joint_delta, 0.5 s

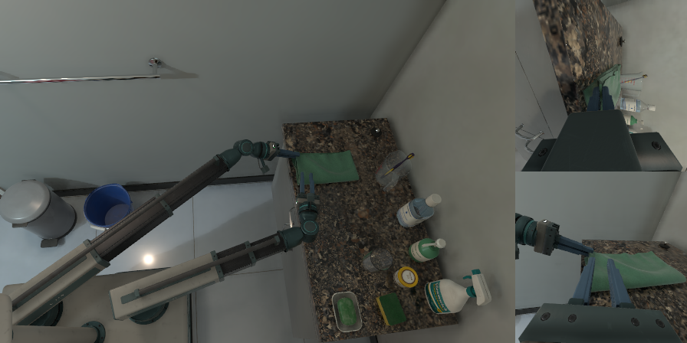R joints 75 92 92 78 -64 95, 434 -779 944, 96 -18 -19, -19 -98 0, 23. L joints -55 234 234 56 -40 27, 551 -763 903, 0 -93 -36, 0 -36 93, 4. Torso joints 501. Camera -75 -442 2075, 43 -12 -90, -11 -99 7

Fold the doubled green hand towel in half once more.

R521535535509420481509 L500500500498500501496
